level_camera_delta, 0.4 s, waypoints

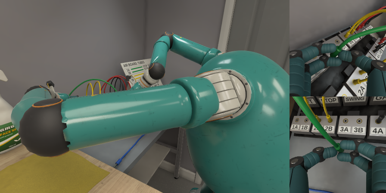R -101 298 709, -66 74 9, 32 17 93, 1, tips 0 -9 129, 12 12 131, -12 6 130. L -335 282 686, -3 44 90, 92 -34 20, 0, tips 0 9 130, 12 -10 132, -12 0 126. Base. Camera 1262, 1 33 94, 100 -3 0

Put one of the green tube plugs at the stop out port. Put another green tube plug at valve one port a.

R483492483491511516499t500511492i500481485m500505504 L498515555497500501500t500490492i500516490m500501499 B500500500
